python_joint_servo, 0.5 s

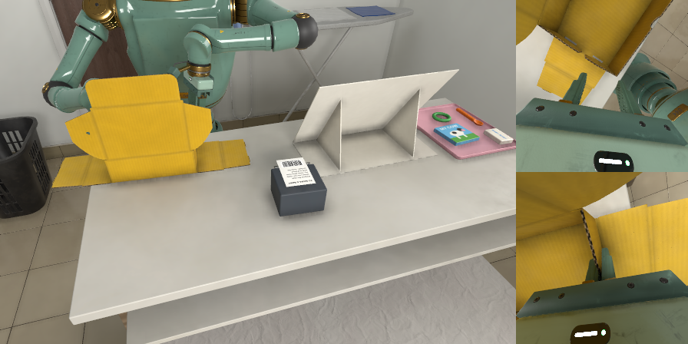R joints 44 35 -41 111 81 -122 85, 506 -207 797, 26 2 -97, 6 -100 0, 2. L joints 99 30 -92 121 111 -93 54, 409 46 908, 6 -17 -98, -91 -41 2, 54. Torso joints 256. Base. Camera 1351 127 1400, -78 9 -62, 12 99 -1
right.servo_j([0.764, 0.607, -0.716, 1.934, 1.410, -2.128, 1.476])
right.gripper.move(0.002)
left.servo_j([1.732, 0.516, -1.610, 2.108, 1.945, -1.632, 0.944])
left.gripper.move(0.054)
torso.move(0.256)
base.move(0.000, 0.000, 0.000)

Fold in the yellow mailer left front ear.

right.servo_j([0.761, 0.601, -0.718, 1.910, 1.408, -2.119, 1.460])
right.gripper.move(0.000)
left.servo_j([1.679, 0.698, -1.566, 2.183, 1.893, -1.532, 0.973])
left.gripper.move(0.036)
